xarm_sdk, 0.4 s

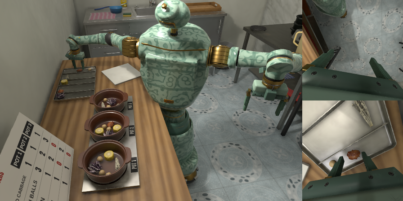R -82 -750 38, 0 0 -100, 13 -99 0, 55. L 399 421 253, 0 0 -100, 0 100 0, 110. Base. Camera 1152 184 794, -77 -23 -60, -28 96 -1
right.set_servo_cartesian([-82.4, -749.7, 37.6, -180.0, 0.1, 7.7])
right.set_gripper_position(423)
left.set_servo_cartesian([399.4, 420.9, 253.4, -180.0, 0.0, -179.9])
left.set_gripper_position(850)
base.move(0.0, 0.0, 0.0)

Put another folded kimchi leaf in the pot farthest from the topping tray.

right.set_servo_cartesian([-82.3, -750.9, 29.9, -180.0, 0.1, 7.7])
base.move(-0.1, -0.1, 0.0)
